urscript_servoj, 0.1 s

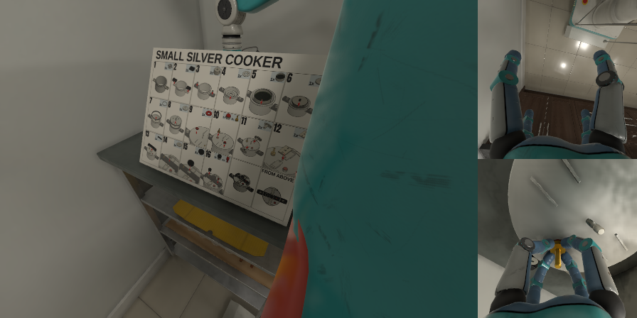R joints 61 87 -79 79 101 -70 -90, 437 -581 130, 0 0 -100, -6 100 0, 18, tips 0 -15 122, 16 0 122, 0 16 122, -15 0 122. L joints 62 82 -70 139 -97 79 -48, 301 297 156, 0 0 -100, -50 -87 0, 126, tips 0 73 123, 73 0 123, 0 -73 123, -73 0 123. Torso joints 504. Base. Head -60 38. Camera 120 -75 291, 39 -68 -62, -87 -50 0
servoj([1.0730, 1.5148, -1.3814, 1.3717, 1.7667, -1.2218, -1.5718]) # right
rq_move(219) # right
set_thumb([0.000, -0.015, 0.122]) # right
set_index([0.016, 0.000, 0.122]) # right
set_middle([0.000, 0.016, 0.122]) # right
set_ring([-0.015, 0.000, 0.122]) # right
servoj([1.0844, 1.4250, -1.2144, 2.4309, -1.6893, 1.3803, -0.8366]) # left
rq_move(0) # left
set_thumb([0.000, 0.073, 0.123]) # left
set_index([0.073, 0.000, 0.123]) # left
set_middle([0.000, -0.073, 0.123]) # left
set_ring([-0.073, 0.000, 0.123]) # left
set_torso([0.504])
set_base([0.000, 0.000, 0.0000])
set_head([-1.0463, 0.6624])

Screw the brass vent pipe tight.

servoj([1.0696, 1.5132, -1.3801, 1.3673, 1.7677, -1.2207, -1.5908]) # right
rq_move(249) # right
set_thumb([0.000, 0.002, 0.111]) # right
set_index([-0.010, 0.000, 0.105]) # right
set_middle([0.000, -0.010, 0.105]) # right
set_ring([0.012, 0.000, 0.105]) # right
servoj([1.0848, 1.4241, -1.2144, 2.4307, -1.6892, 1.3810, -0.8360]) # left
set_head([-1.0435, 0.6627])
